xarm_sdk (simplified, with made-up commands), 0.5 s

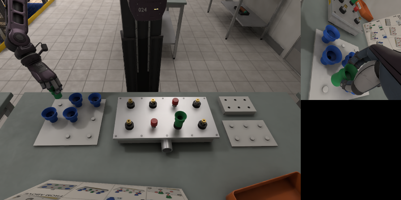R 370 -430 103, 11 -2 -99, 69 72 6, 21, tips 13 23 104, 20 56 105, 5 57 105, -8 35 47, -18 35 43. Base. Camera 914 -160 583, -65 15 -74, 19 98 3
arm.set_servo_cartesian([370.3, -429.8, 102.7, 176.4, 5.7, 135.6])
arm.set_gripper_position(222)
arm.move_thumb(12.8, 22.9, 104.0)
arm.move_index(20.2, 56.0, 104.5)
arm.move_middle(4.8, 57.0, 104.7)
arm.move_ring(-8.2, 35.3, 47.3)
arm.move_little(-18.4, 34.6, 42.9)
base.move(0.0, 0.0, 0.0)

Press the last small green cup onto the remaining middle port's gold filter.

arm.set_servo_cartesian([401.9, -321.2, 147.4, 176.4, 5.6, 135.6])
arm.set_gripper_position(68)
arm.move_thumb(13.0, 27.8, 103.1)
arm.move_index(19.1, 54.1, 104.7)
arm.move_middle(4.8, 52.9, 103.7)
arm.move_ring(-8.2, 35.5, 47.0)
arm.move_little(-18.1, 34.8, 42.7)
base.move(-0.1, -0.1, 0.0)
